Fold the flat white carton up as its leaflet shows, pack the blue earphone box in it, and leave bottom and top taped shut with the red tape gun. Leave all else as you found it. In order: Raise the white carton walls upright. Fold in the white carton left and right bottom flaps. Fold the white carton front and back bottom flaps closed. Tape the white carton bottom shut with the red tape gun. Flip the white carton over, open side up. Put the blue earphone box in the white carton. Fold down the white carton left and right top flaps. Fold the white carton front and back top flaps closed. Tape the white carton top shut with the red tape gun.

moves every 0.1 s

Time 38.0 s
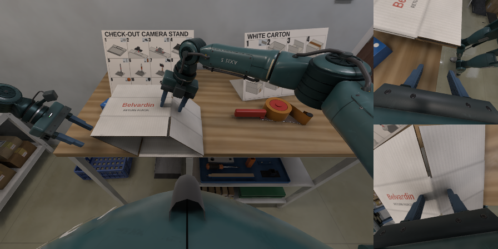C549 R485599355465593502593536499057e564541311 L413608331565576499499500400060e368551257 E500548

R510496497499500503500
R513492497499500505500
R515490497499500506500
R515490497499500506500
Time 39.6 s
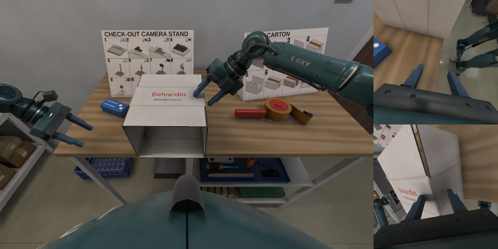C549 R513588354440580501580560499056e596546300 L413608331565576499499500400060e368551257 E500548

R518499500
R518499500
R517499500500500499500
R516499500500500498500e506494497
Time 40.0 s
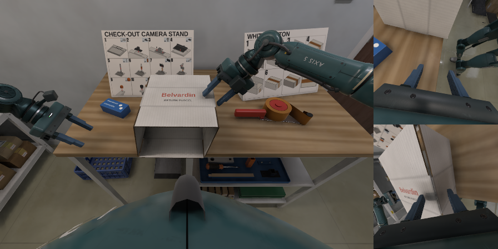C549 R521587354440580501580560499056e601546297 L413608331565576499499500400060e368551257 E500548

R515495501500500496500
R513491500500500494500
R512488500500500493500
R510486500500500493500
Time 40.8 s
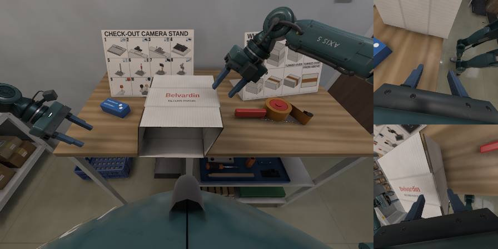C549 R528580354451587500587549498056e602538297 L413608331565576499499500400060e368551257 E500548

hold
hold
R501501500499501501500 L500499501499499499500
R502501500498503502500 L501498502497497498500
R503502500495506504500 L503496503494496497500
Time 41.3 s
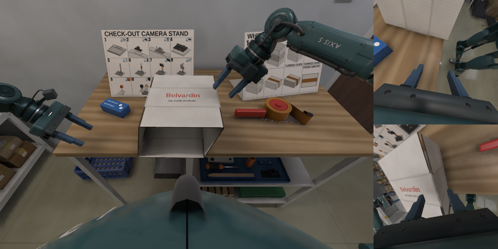C549 R529580354449586500586551494056e602539296 L413607331566575499502497400060e368552257 E500548

R504503499493508505500 L504494503491494495500
R506504499492510506500 L504494504490493494500
R506504499492510507500 L506494505490493494500
R505504500492510507500 L507494505490493494500
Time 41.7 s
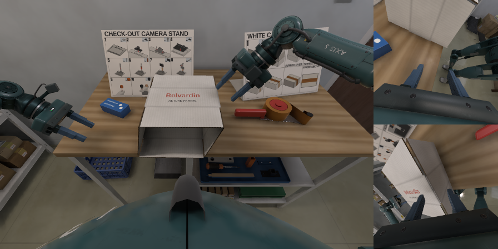C549 R531582353441581498579557476056e605542294 L416604333573568495511481402060e370553260 E500548

R504504501491510507500 L507495505490493494500
R503505500491510507500 L507495505489493493500
R503505499492509506500 L508495505490493494500
R503505500492509506500 L509495505490493494500
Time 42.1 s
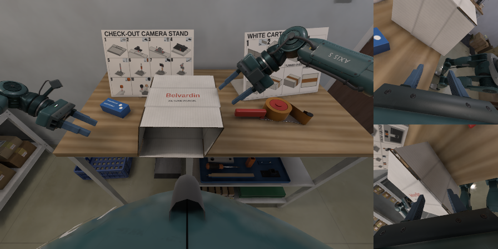C549 R532584353433574497568560457056e607545292 L419602335580560493519465408060e372555264 E500548

R503505500491510507500 L509495506490493494500
R503505500491510507500 L509496506490493494500
R502505501492510507500 L510496505490493494500
R501505500492510507500 L510496506489493494500e504501506
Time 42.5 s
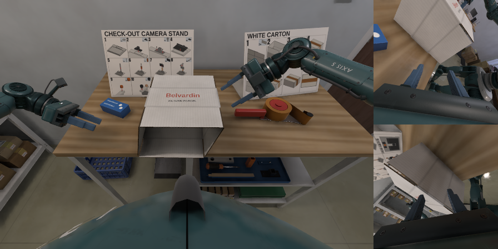C549 R533586353425566498553559439056e610549289 L423600338586551493524448418060e373557266 E500548

R500506500492510506500 L510497507489493493500
R499506500491508507500 L509498508490492493500
R498506500490506508500 L510498507490492494500
R498506500489506508500 L511498507490493494500
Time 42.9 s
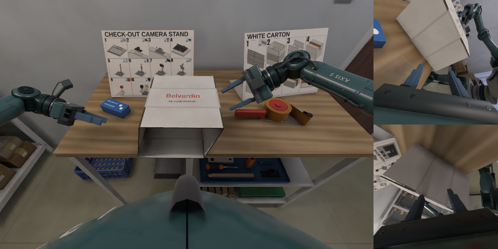C549 R532589353418557499539554425056e611552288 L428600341591541496527433430060e375559268 E500548

R498507499489505508500 L511498507490493494500
R498507500490505509500 L510498508490494494500
R498506500490505509500 L510498507489495494500e506510505
R499507500489505509500 L511499506488496494500
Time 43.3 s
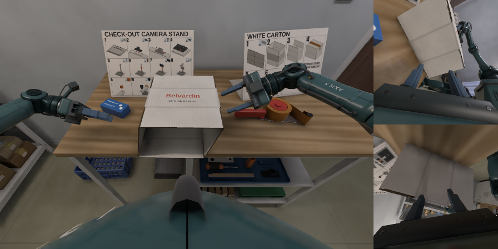C549 R531591352411545497526545414056e610557287 L432599344595532498526420445060e377562271 E500548

R499507499489505509500 L512499506488497494500e511515507
R498507499489505508500 L514498507488498493500
R498508500489505508500 L515500507488498493500e513516509
R498508500489505509500 L515500508488498494500
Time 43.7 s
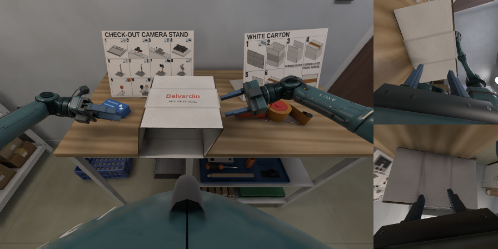C549 R530595352405533497514532406056e609562286 L439599347598522496519409462060e382569274 E500548

R498507500490505509500 L516501508488498494500e514516508
R499506500490505508500 L517501508488498493500
R499507501489504508500 L517503508488498493500e517517507
R497507501489503509500 L517502509488498494500
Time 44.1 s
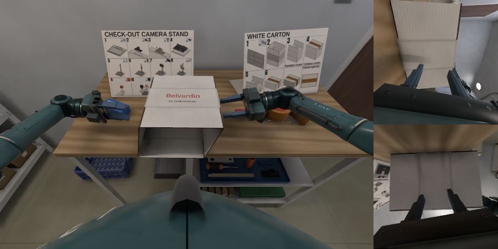C549 R529597352402520500504517402056e607567285 L446600350599511496510403480060e389575278 E500548

R496506500490502510500 L518502509488498494500e518515507
R496506499491502510500 L518502509489498494500
R496506499491502509500 L516503508489498494500e517514505
R496505500493501507500e494506501 L512502506492498495500
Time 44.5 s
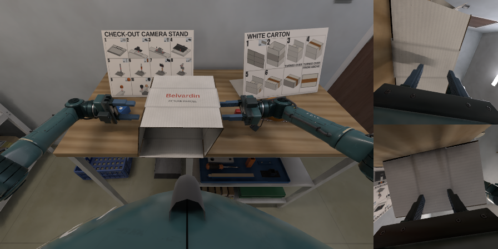C549 R528599352400505501499503400056e604573285 L453601354600501498501400497060e397581281 E500548

R497503501496501505500 L508503503495499497500
L503501502498499499500
R500501499499500500500
L500499500500500500500
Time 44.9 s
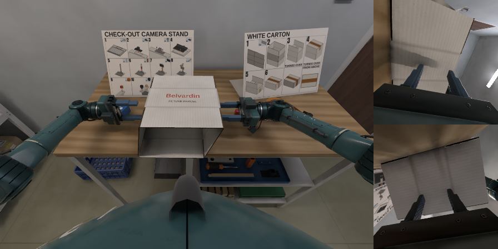C549 R527600352400502501499500400056e603574285 L455601355600499499499400500060e399583282 E500548

R500500500
hold
R499500500
R498500500 L501500500
R496500500 L502500500
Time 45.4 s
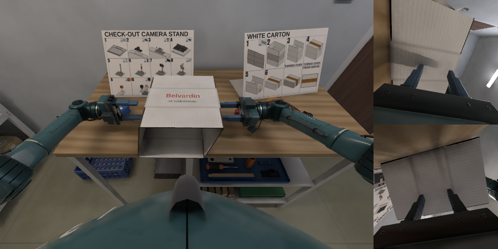C549 R526600352400503501499500400056e603574285 L455601355600499499499400500060e399583282 E500548

R495501500500500501500 L504501500
R494501500 L505501500
R493500500 L505500500
R492500500 L504499500
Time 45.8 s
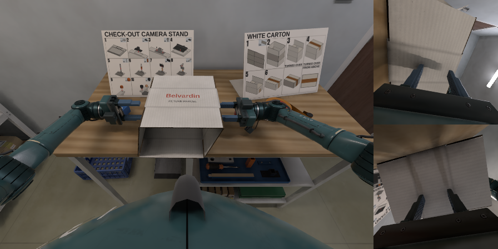C549 R524600352400502501499500400056e601575286 L457601355600499499499400500060e399583282 E500548

R492500501 L504500500
R493500501500499501500 L505501500
R494500501 L505501500
R493501500 L506501499
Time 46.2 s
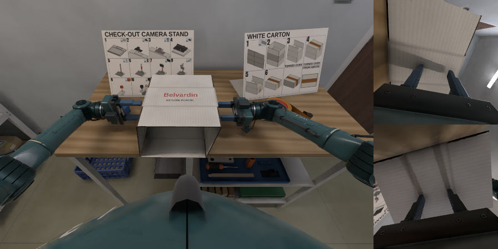C549 R521600353400501501499500400056e600575287 L458601355600499499499400500059e400583282 E500548

R492501499 L506501499
R493501499500500500500 L506501499
R495501499
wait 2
R496498500 L505497500
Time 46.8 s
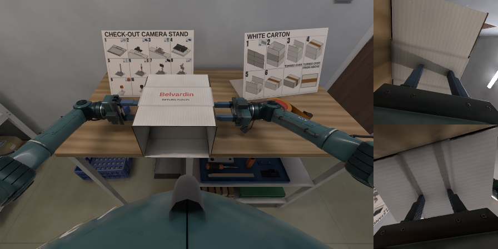C549 R520600353400500501499500400056e599576287 L459601355600500499500400500060e399583282 E500548

R496494500 L506493500499501500500
R496490500499500500500 L506490500
R496488500 L506489500498500500500
R496487501499500500500 L506488501498500500500
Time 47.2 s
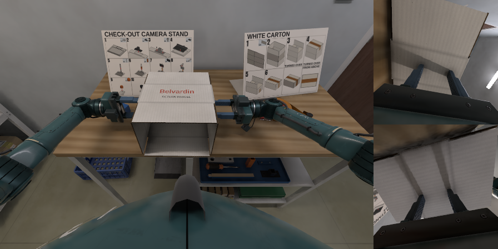C549 R520597353400501501499499400056e601574287 L459597355600500499500400502060e398583281 E500548

R496486501498499500500 L506487501497501499500
R496485502496499500500 L507486501495501499500
R497483503494499501500 L507484502493500500500e502500501
R497482504491499501500 L508482502491500500500
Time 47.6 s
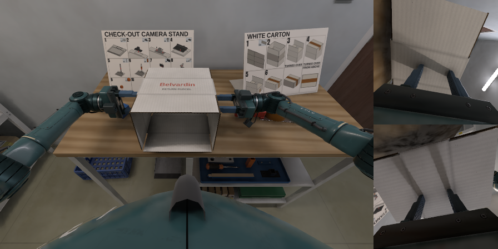C549 R521591354400500500500492400056e602571288 L460592356600500499500400509060e398582282 E500548

R497482504488499500500 L508483503488500500500
R497484504487500500500 L508484503487500499500
R497485504486500500500 L508486503486500499500
R497489503486500500500 L508489503486501500500
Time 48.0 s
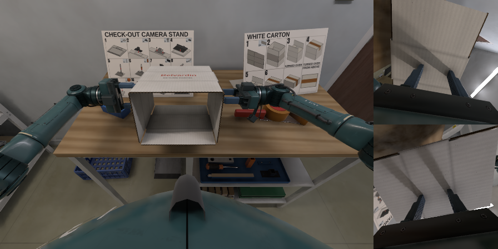C549 R522585356400501500500476403056e603567289 L461586357600499500499403525060e397580283 E500548

R498491503486500500500 L509491503486501500500
R498493503485500500500 L509493503485500499500
R498494503484500500500 L508494503484500499500
R498495503484500500500 L508495504484501500500e506501505
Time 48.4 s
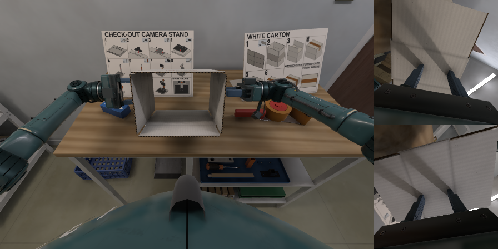C549 R523581358400501500500455411056e603565290 L462583359600499500499411546060e397578284 E500548

R498496503483500500500e498492505 L509495504483501500500
R498496503483500500500 L509496503483500500500
R498497503483499500500 L508497503483500499500
R497499503483499500500 L508500503483500499500
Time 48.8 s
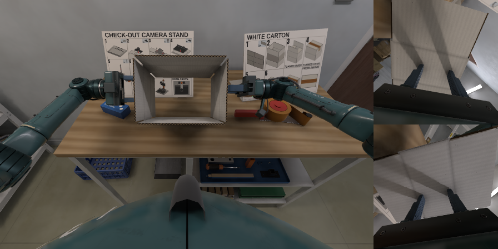C549 R525579360400501499500431427056e602563292 L464581360600499501499428570060e399577286 E500548

R497500503482500500500 L508501503482500500500e506504504
R498501502481500500500 L508502503481501500500
R498503503481500500500 L509503503481501500500
R498504504482500500500 L508504504482500500500
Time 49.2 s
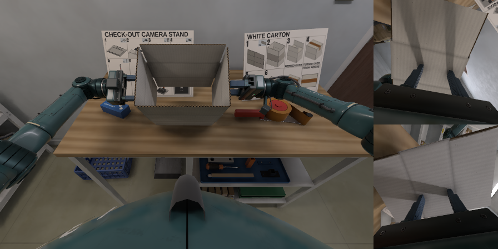C549 R526580362400500499500414449056e601562293 L465582362600500500499451587060e401577288 E500548

R497505503482499500500 L508505503482500499500
R497505502483499500500 L508504502483500499500
R497505502484500500500 L507505502484500500500
R498507502485500500500 L507507502485501500500e508504503
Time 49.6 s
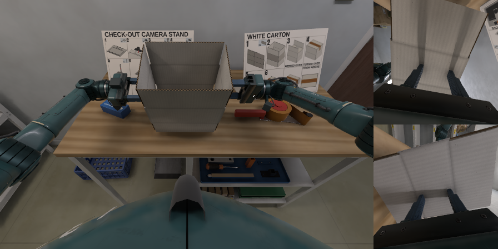C549 R527582364400500499500404473056e599562294 L466584363600499501499474597060e402577289 E500548

R498509502485500500500e493499505 L508509502485501500500
R498510502486500500500 L508511502486500500500e510506502
R498510501488499500500 L507511501488500500500
R497511501491499500500 L506512501491500499500
